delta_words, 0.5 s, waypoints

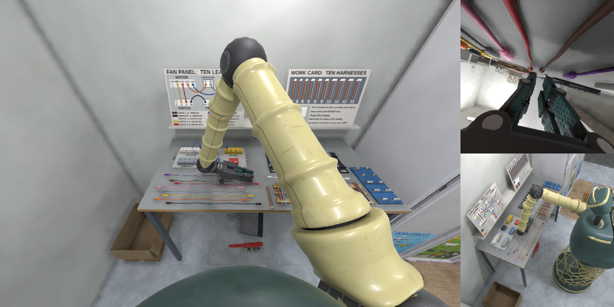R 96 598 531, 95 32 -4, 4 0 100, 16. Base. Head -18 40. Camera 639, 0 64 77, 100 0 0

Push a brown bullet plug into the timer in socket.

R down 6 away 3 tipaway 0
